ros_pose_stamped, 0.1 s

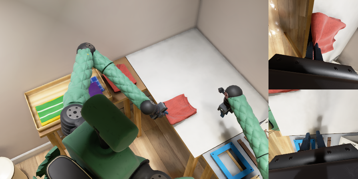R 743 -221 177, -1 0 -100, 98 -19 -1, 20. L 594 81 40, 57 -24 -79, 73 -30 61, 5. Base. Camera -186 -424 1620, 41 41 -82, 67 -74 -4
right_pose: {position: {x: 0.7430, y: -0.2206, z: 0.1771}, orientation: {x: -0.771, y: -0.637, z: 0.001, w: 0.004}}
right_gripper: {position: 0.0203}
left_pose: {position: {x: 0.5939, y: 0.0814, z: 0.0405}, orientation: {x: 0.787, y: 0.525, z: 0.179, w: 0.271}}
left_gripper: {position: 0.0047}
base: {forward: 0.0000, left: 0.0000, turn_left: 0.000}

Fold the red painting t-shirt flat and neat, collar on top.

right_pose: {position: {x: 0.7430, y: -0.2204, z: 0.1772}, orientation: {x: -0.771, y: -0.637, z: 0.001, w: 0.004}}
left_pose: {position: {x: 0.5964, y: 0.0807, z: 0.0484}, orientation: {x: 0.788, y: 0.531, z: 0.173, w: 0.260}}
left_gripper: {position: 0.0027}
